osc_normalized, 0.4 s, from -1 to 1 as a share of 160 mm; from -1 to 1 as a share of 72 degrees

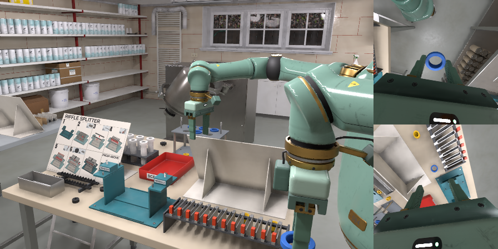R 439 -474 326, -1 1 -100, 72 69 0, 64. L 388 200 373, 0 0 -100, 42 91 0, 48. Base. Camera 603 591 663, -11 -96 -27, -99 11 1

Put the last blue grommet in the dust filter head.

[0.036, -0.181, -0.455, 0.000, -0.003, -0.072, -0.16, 0.000, 0.000, 0.000, 0.000, 0.000, 0.000, 0.22, 0.000, 0.000, 0.000]
